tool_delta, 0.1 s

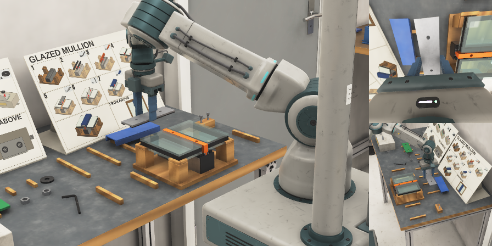R -127 600 1609, 0 100 0, 70 0 -71, 47. Base. Camera 1558, -1 36 93, 100 3 0

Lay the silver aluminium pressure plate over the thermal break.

R500503500500500497490 B500500500
